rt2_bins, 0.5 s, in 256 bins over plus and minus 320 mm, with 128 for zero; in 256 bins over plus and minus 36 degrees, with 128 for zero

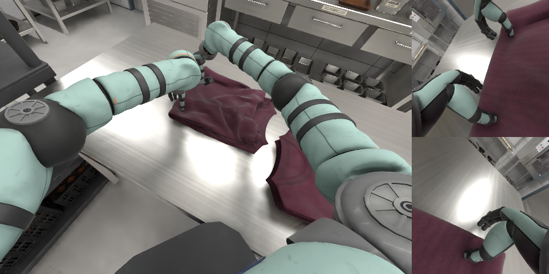R 711 -266 15, -10 -4 -99, 92 37 -10, 52, tips 12 7 104, 18 72 105, 3 72 105. L 590 -148 17, -11 -2 -99, -98 -14 11, 53, tips 12 -6 105, 18 -72 105, 3 -72 105. Base. Head -24 46. Camera 174 -35 461, 47 -28 -84, -40 -91 8

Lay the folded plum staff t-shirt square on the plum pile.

0 127 128 127 128 128 128 129 128 132 128 128 125 128 128 127 128 127 128 128 128 128 128 107 128 127 128 128 129 128 128 129 128 128 128 128 128 128
